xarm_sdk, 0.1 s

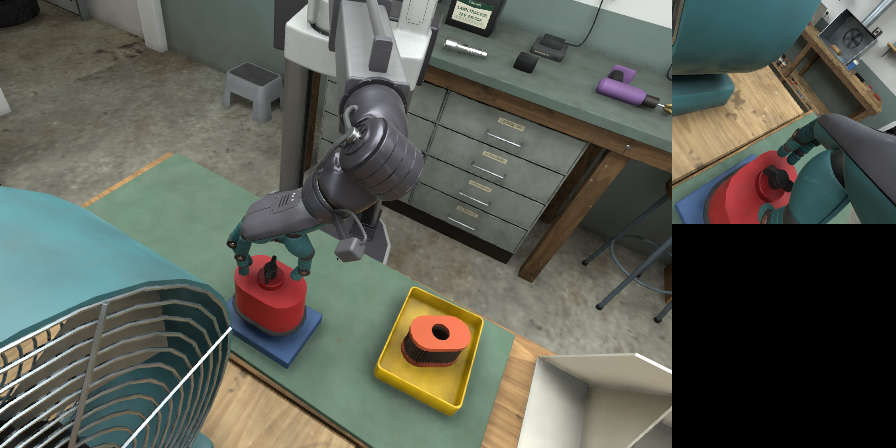R 782 113 155, -1 0 -100, 15 -99 0, 55, tips 15 12 122, 23 83 123, 6 83 123, -8 31 78, -18 32 70. Camera 1111 240 610, -70 -10 -71, -28 95 13
arm.set_servo_cartesian([781.9, 112.7, 155.0, -179.9, 0.3, 8.4])
arm.set_gripper_position(504)
arm.move_thumb(14.8, 12.5, 121.7)
arm.move_index(23.4, 82.7, 123.0)
arm.move_middle(6.3, 82.7, 122.9)
arm.move_ring(-8.3, 31.4, 78.1)
arm.move_little(-18.2, 32.0, 70.0)

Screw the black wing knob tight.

arm.set_servo_cartesian([780.7, 113.4, 154.9, -179.9, -0.1, 25.4])
arm.set_gripper_position(511)
arm.move_thumb(14.9, 12.6, 121.4)
arm.move_index(23.4, 83.2, 123.1)
arm.move_middle(6.6, 82.4, 122.4)
arm.move_ring(-8.3, 31.3, 77.9)
arm.move_little(-18.0, 32.5, 71.0)
